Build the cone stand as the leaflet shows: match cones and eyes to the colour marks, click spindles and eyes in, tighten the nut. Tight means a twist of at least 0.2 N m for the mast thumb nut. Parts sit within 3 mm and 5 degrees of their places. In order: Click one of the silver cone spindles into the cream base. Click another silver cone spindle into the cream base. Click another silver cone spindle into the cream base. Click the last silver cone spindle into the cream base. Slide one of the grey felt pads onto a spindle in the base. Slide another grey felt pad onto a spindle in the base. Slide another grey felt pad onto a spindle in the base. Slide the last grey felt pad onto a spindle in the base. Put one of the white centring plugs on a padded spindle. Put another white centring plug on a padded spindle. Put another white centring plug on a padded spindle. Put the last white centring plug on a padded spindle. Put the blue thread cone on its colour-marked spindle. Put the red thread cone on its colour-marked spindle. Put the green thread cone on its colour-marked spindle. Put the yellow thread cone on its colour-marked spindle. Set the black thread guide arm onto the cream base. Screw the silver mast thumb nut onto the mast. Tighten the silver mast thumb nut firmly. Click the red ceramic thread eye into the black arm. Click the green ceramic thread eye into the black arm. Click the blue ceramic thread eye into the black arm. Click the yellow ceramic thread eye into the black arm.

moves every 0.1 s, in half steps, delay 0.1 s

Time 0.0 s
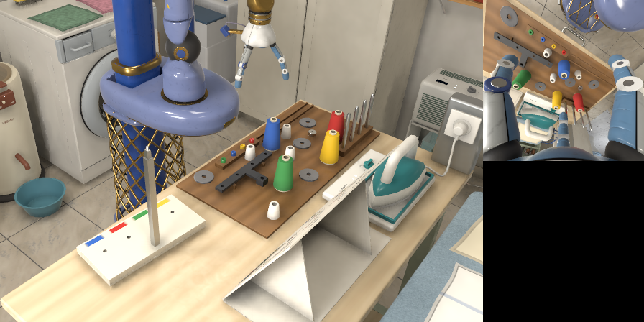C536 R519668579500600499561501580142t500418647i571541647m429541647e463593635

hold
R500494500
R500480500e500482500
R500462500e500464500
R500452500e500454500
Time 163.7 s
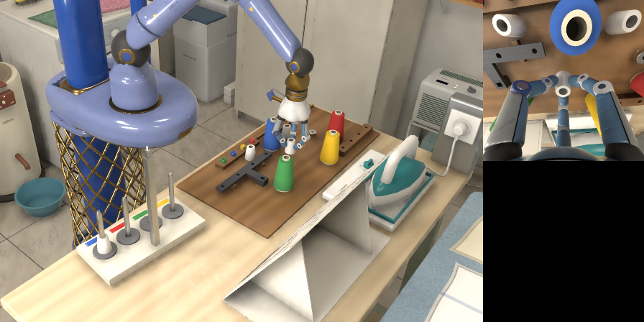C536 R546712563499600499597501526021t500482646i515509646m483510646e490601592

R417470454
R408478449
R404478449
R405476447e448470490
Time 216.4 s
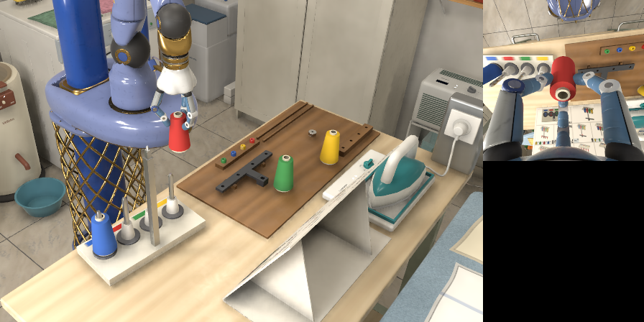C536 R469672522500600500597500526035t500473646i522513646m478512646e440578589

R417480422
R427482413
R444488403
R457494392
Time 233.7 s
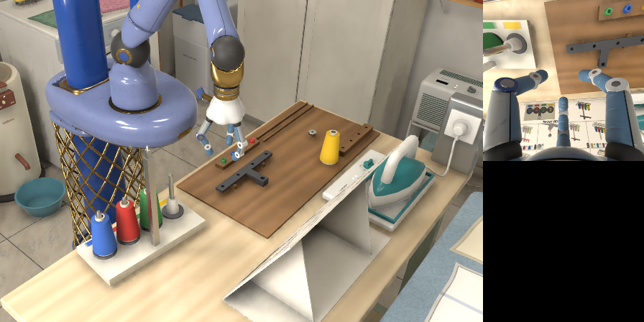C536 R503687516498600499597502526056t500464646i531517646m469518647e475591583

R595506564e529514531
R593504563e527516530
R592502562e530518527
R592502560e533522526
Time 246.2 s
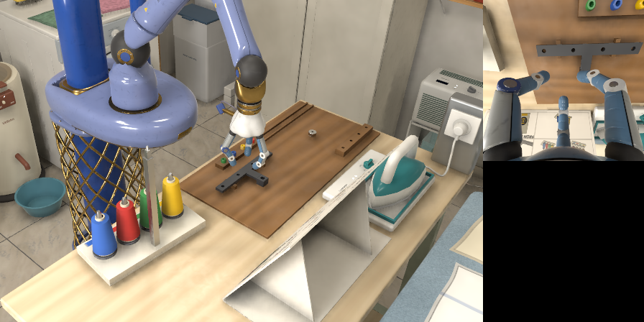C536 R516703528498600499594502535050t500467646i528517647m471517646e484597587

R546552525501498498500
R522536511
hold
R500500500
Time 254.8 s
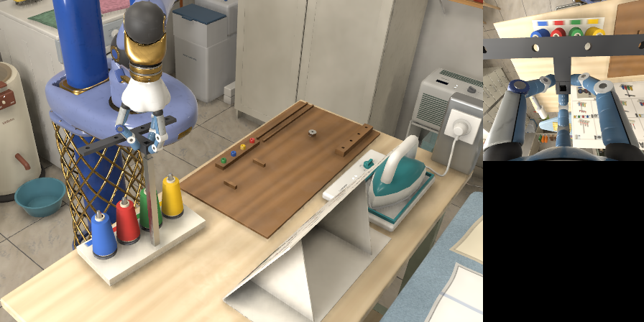C536 R461654471494600495597507523023t500479646i517509647m484509645e464599553

R499504497509500499500
R500504500509500499500
R499504502506500500500t501516493
hold
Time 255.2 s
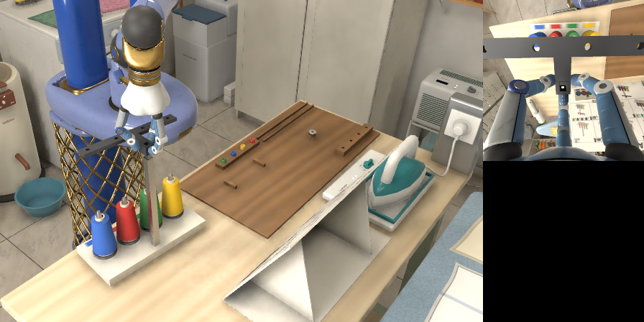C536 R461654471494600502597505523023t500479646i517509647m484509645e463602549

hold
Rt501516492i482484487m508494497
hold
R502504501505498504500
R502508501509498506500
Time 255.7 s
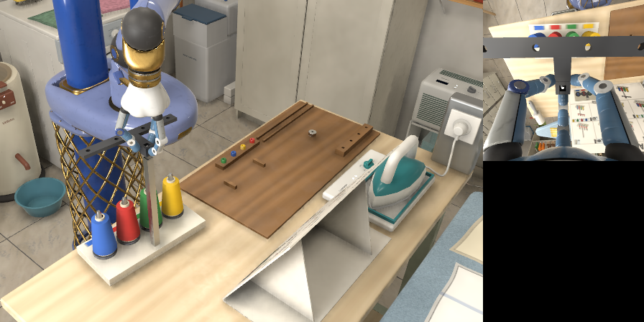C536 R461655471494600502597505523023t500479646i516509646m483509645e463603548

R503512499507498505500
R500510500
R499508502
R499506502
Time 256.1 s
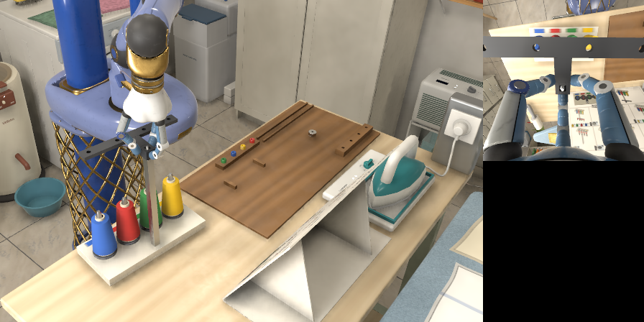C536 R461657471491599506597507525023t500479646i516509646m483509646e464605545

R499504502500498500500
Rt501516492i484483488m508495496
hold
hold
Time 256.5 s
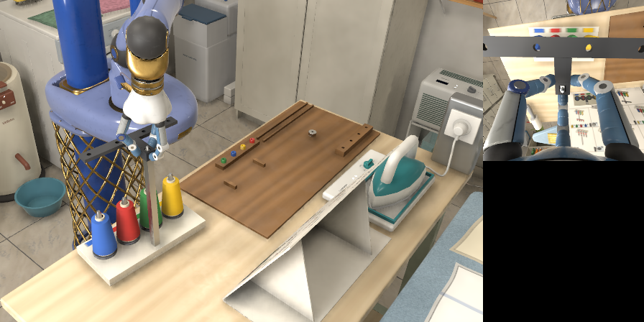C536 R461657471491599505596507526023t500479646i516509646m483509645e464605546

Rt501509497i491491495m504498499
Rt500500501i499500500m500500501
Rt500499500i501500500m499500500
Rt500499500i502501500m499501500
Rt500498499m498501499
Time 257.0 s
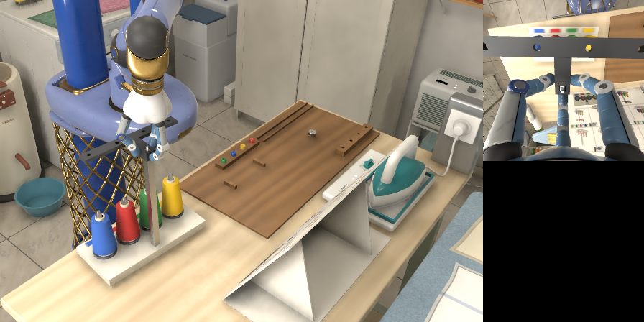C536 R461657471491599506596507526026t500477647i517510647m482509646e464605546

Rt500498500i503501500m498501500
Rt500491499i510505499m492505500
R500500500t500492500i509505500m492506501
Rt500495500m494505501
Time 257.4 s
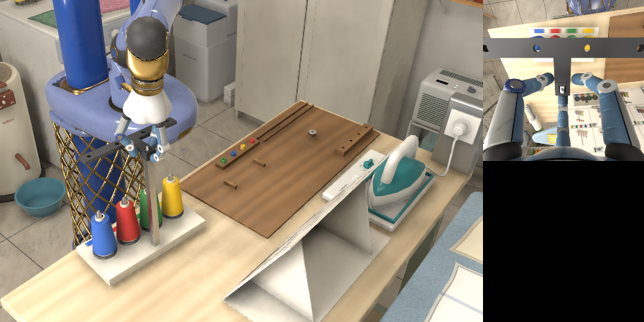C536 R461658471491599506596507526037t500472646i522513646m477512646e464605546

hold
hold
hold
R502464501e497506492
R505428504t500503500i498499500m502499500e489504489
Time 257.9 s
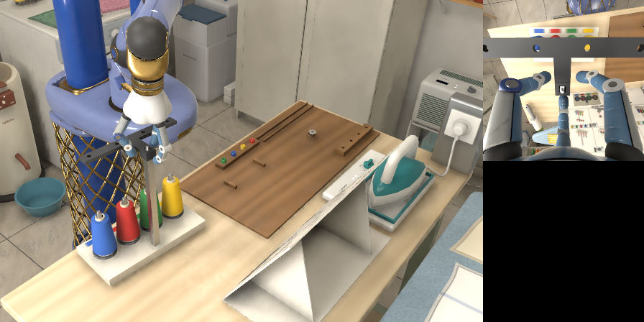C536 R461657471491599506596507526046t500469647i527516647m473516647e464605546

R524420527t500503499i496498499m503498499
R545436550t500508498i490494497m510494497
R562472572t500501500i499499500m501499500
R566510582499500497500t500505499i494497498m506496498
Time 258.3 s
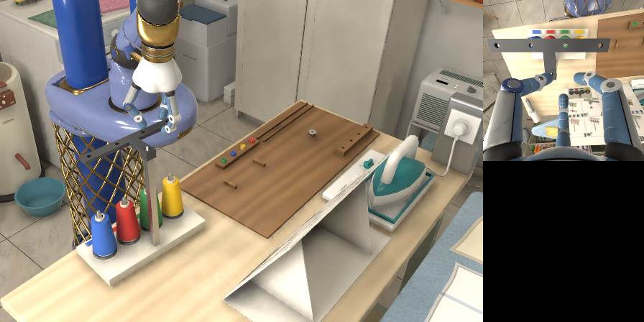C536 R468643478491599505596507525035t500474645i522512645m478513645e464603548

R570532584t500497502i503502502m496502502
R570538584t500498501e522468586
R571540582500500500500e516474579
R569540586499500497500e507474576
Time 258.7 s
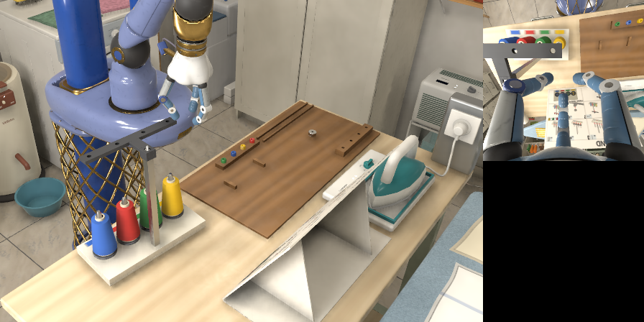C536 R480648493493600504596506526036t500473647i522513646m477513646e469593567

R564536588
R564538588
R569538586
R572540584501500498500
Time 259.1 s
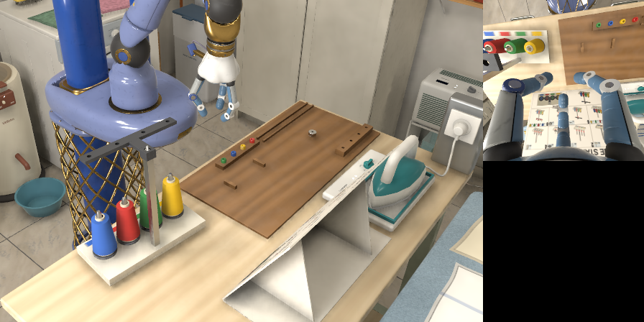C536 R497658513494600503597505525039t500472647i523514647m476514647e469588582

R569538581499500497500e506496545
R569538581
R571536582
R569536581499500497500
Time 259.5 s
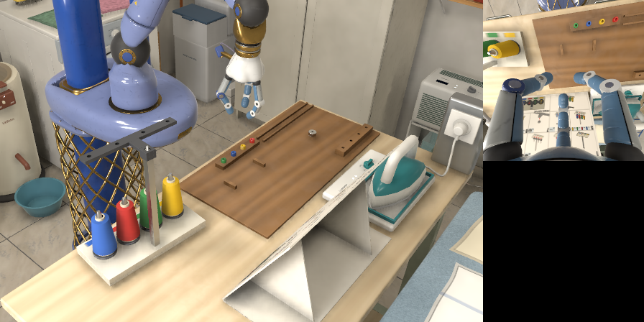C536 R512666531494600502597505525039t500472647i524514647m476514647e470587592

R570538584
R570538584e522512537
R573538583501500498500e528516537
R573536583499500497500e529518535
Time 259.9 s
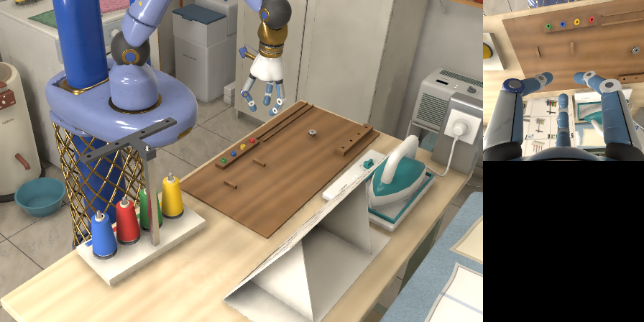C536 R526674548495600501597504525039t500472647i524514647m476514647e473589599

R572538584e527520534
R569540587e529524535
R569540586500498496500e531528536
R568538583e531530536
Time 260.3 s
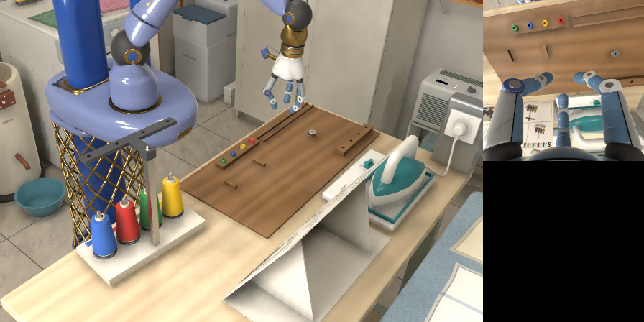C536 R542683566496600501597504525039t500472647i524514647m476514647e480593607

R569538581e535534536
R571540582499500497500
R570544579
R565550575500500496500
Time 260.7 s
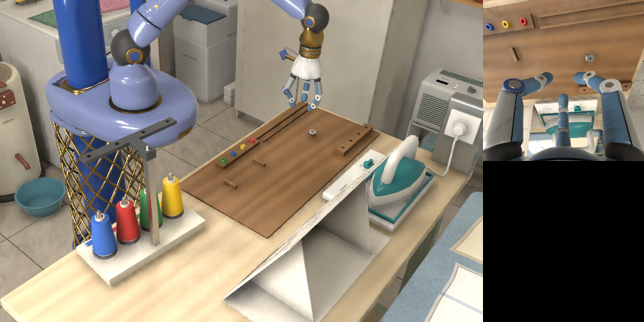C536 R555690581497600500597503526039t500472647i524514647m476514647e488601614

R556568565500500496500
R543582549
R525588529e532552517
R509578510
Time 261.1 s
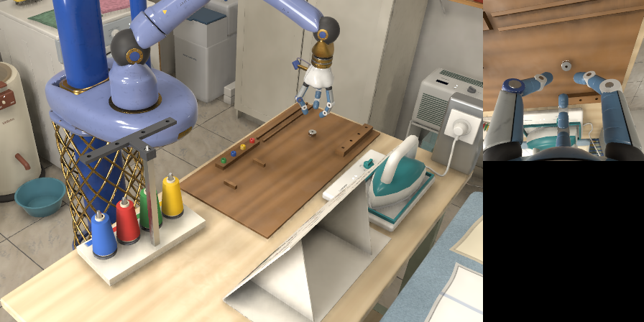C536 R567706596498600499597502526039t500472647i524514647m476514647e496612619

R502548501
hold
R498500499
hold
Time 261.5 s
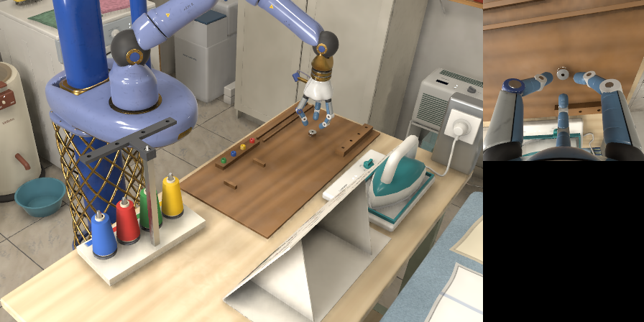C536 R568715596499600499597501526039t500472647i524514647m476514647e500617620

R500502500
R500516500
R500530500
R500536500
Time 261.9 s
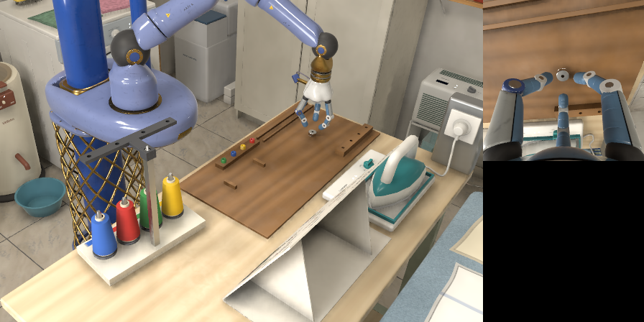C536 R568717596499600499597501526039t500472647i524514647m476514647e500618620

R500534500
R499528497
R499520497
hold
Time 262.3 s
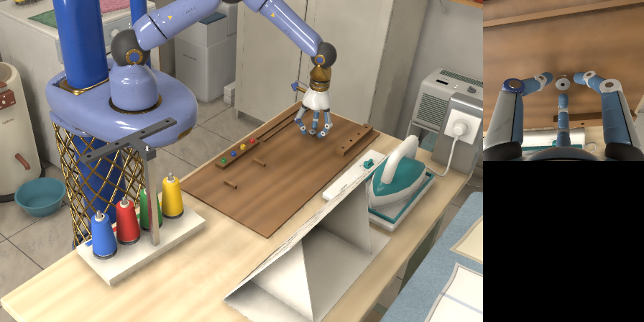C536 R568723596499600499597501526039t500472647i524514647m476514647e502621620

R500502500
R500500500
Rt500505500i495497500m505497500
hold
Rt500505500m505497500
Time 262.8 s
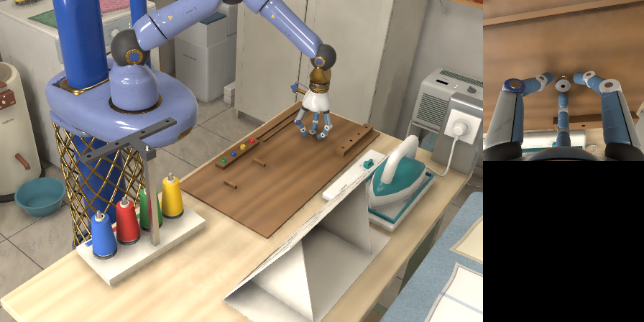C536 R568724596499600499597501526036t500474647i522513647m477513647e502622620

Rt500505500i495497500m505497500
Rt500505500i495497500m505497500
Rt500505500i495497500m505497500
Rt500506500i495497500m505497500
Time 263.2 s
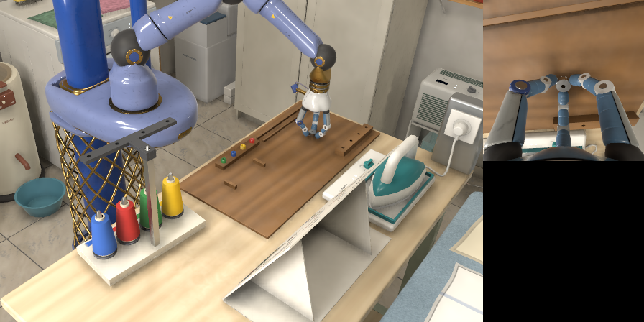C536 R568724596499600499597501526023t500480647i517510647m483510647e502622620

Rt500502499i498499499m502499499
Rt500505497i493496496m506496496
Rt500508495i488493493m511494493
Rt500511495i486491492m513492493
Rm513493494
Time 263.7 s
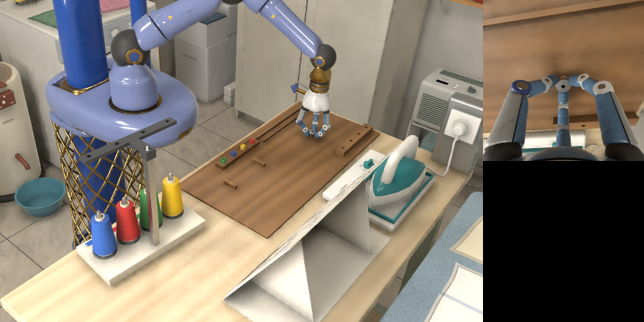C536 R568724596499600499597501526020t500481647i515509647m485508646e502622620

R500498500m512494494
R500496500
R497492501
R497486501
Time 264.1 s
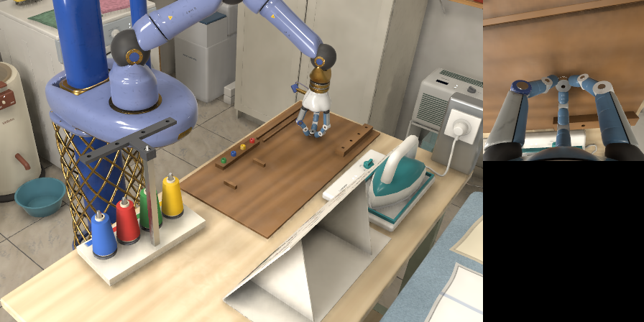C536 R568724596499600499597501526019t500482646i515509647m485508646e502621620

R498480499
R501472498
R501474498
hold
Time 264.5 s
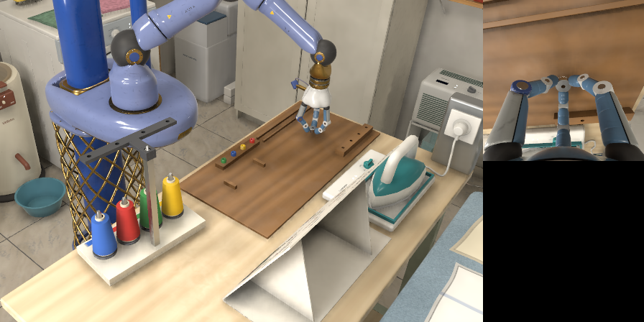C536 R568720596499600499597501526019t500482646i515509647m485508646e501619620

hold
R500498500
hold
hold
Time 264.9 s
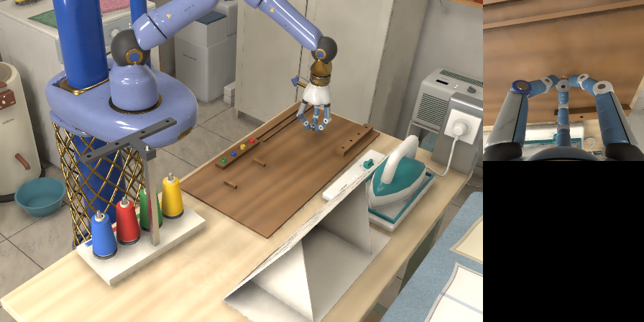C536 R568719596499600499597501526019t500482646i515509647m485508646e500618620

R488474487
R477448471500498500500e478464496
R459440451500494500500e471452486
R448450436499488502500e468450477
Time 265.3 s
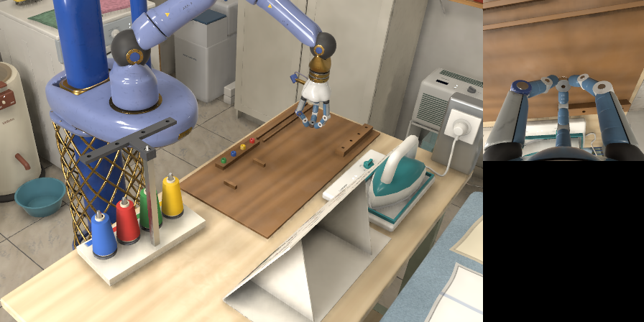C536 R565713593499600499597501526019t500482646i515509647m485508646e498614619

R438454424499486502500e465448469
R432454422499486502500i488490493e462450466
R434454422499488502500e460452465
R434454422499488502500e463458464
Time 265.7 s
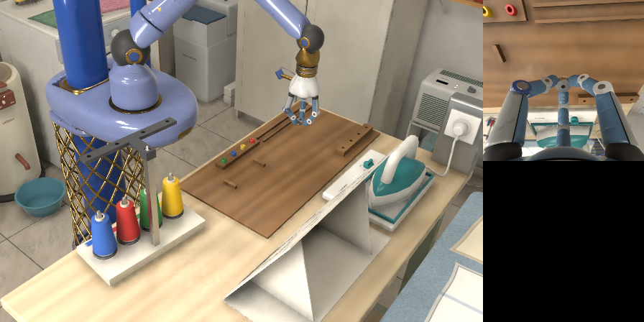C536 R553703578500600499594501535019t500482646i515509647m485508646e490603613

R436454423499488502500e462460466
R436454423499488502500e462466466
R435452425499488502500e462468466
R435452425499488502500e462472466
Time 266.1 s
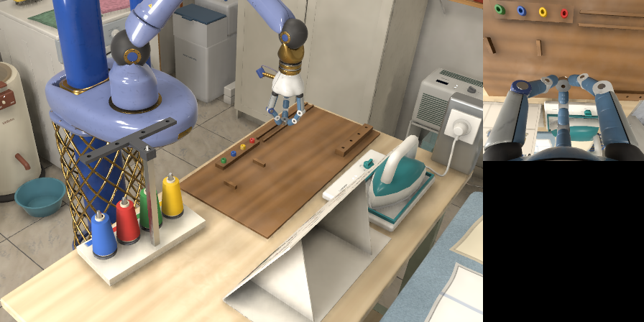C536 R539693563500600499590501543019t500482647i515508647m486508646e482595606

R434452427499488502500e463474468
R433454426499488502500e463478468
R433456424500488500500e465480469
R433456424502488501500i487492493m510493495
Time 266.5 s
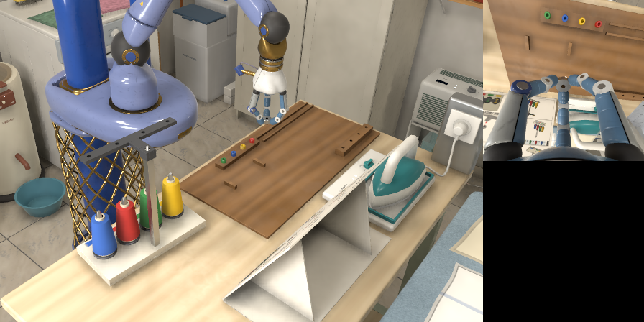C536 R525683547500600499586501551019t500482647i516508647m486508646e473589599

R438456424499488502500
R437454421499488502500
R435452420499488502500
R435452420500488500500
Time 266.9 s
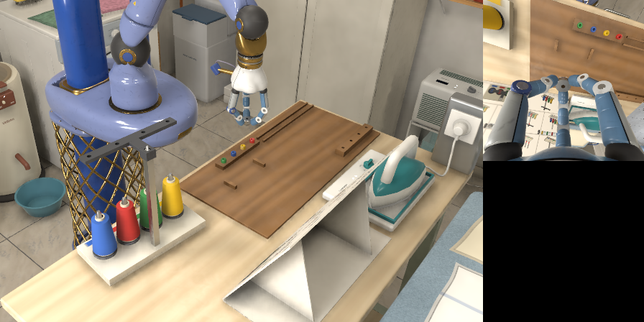C536 R511674531500600499581501558019t500482647i515509647m485508646e467586592

R435454419500488500500e495502468
R438456417499488502500
R437454419499488502500
R435452420498488499500
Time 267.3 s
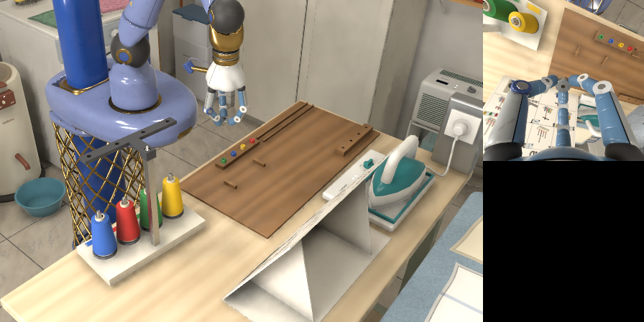C536 R498664513500600499576501565019t500482646i515509647m485508646e465586584

R433450424498488499500
R436450427499488502500
R439452426499488502500
R440454423500488500500e503526439
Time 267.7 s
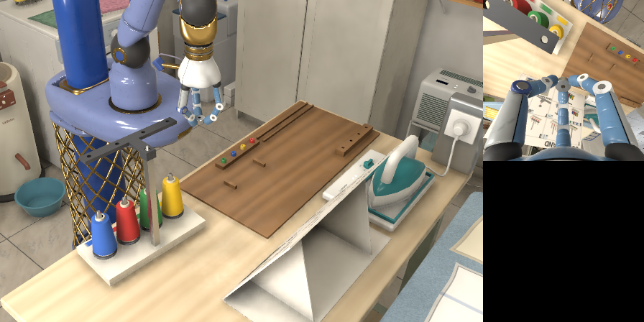C536 R484654497500600499570501572019t500482646i515509647m485508646e464588575

R438454422500488500500e498532430
R438456424497488501500i488490493m511494495e489534425
R439464426498488499500
R443478432500488500500
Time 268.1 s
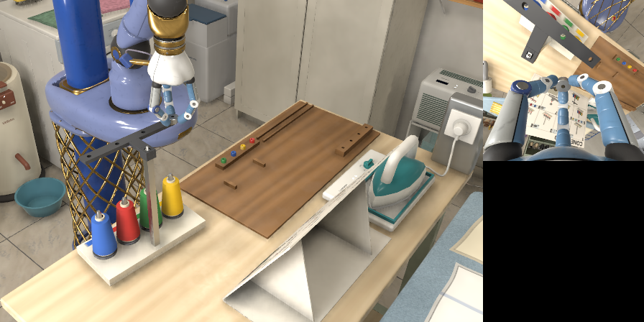C536 R471644481499600499563501578019t500482647i515509647m485508646e463594560

R456512448500492500500
R474542468
R488542487
R495524496
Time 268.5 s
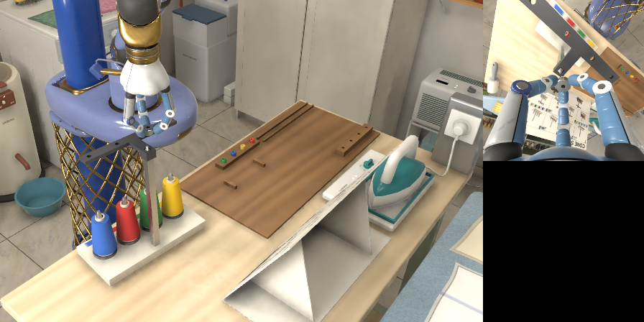C536 R461646470500600500558501581019t500482647i515508647m486508646e459600548

R500510500
hold
hold
hold
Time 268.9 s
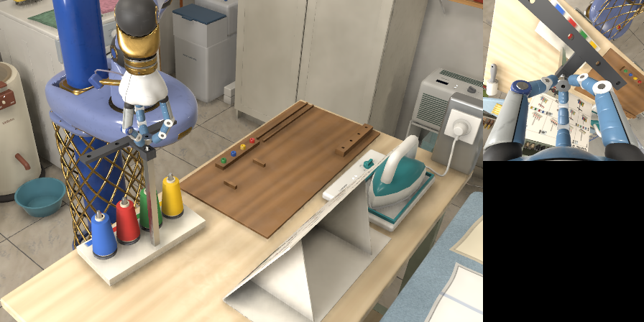C536 R461649469500600499558501581019t500482647i515508647m486508646e459600549

R498502499
R498504499
R498506499
hold
R500504500
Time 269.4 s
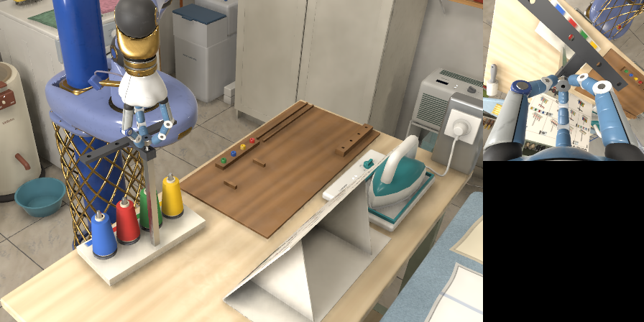C536 R461650469500600499558501581019t500482647i515508647m486508646e459600549

R500506500
R500508500
R499506502
hold
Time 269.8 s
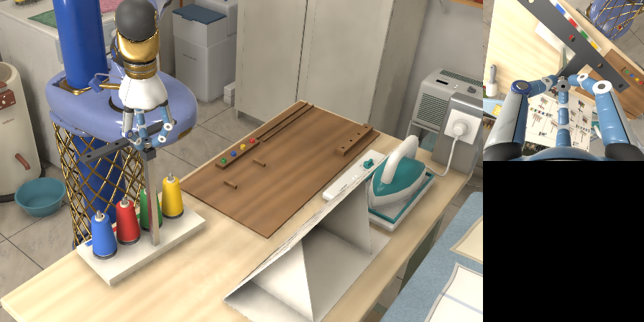C536 R461651469500600499558501581019t500482647i515508647m486508646e460600549

hold
hold
R500502500
R500504500500506500500
R500504500500544500500
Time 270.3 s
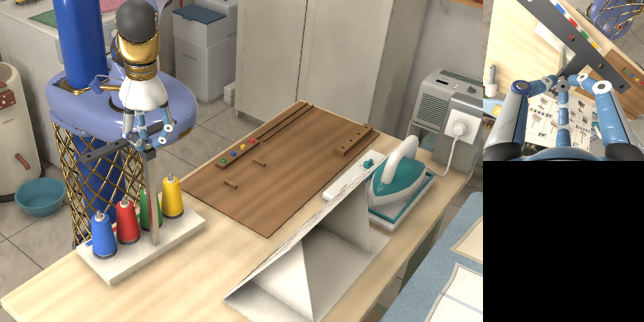C536 R461652469500600499559501581019t500481647i515508647m485508647e460600549

R498502499500586500500e517508500
R498502499500606500500
R498502499500612500500
R497502501500612500500t501511495i487492493m510492494
